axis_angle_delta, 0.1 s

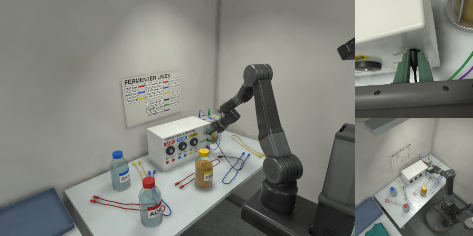R 629 -211 943, 73 9 -68, -12 -96 -26, 12. Base. Camera -224 863 1537, 70 -64 -33, -68 -73 -3

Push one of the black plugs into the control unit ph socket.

position: -0.1 0.0 -0.1; rotation: -0.21 0.97 0.10 0.4; gripper: 2.7
base: 0.0 0.0 0.0
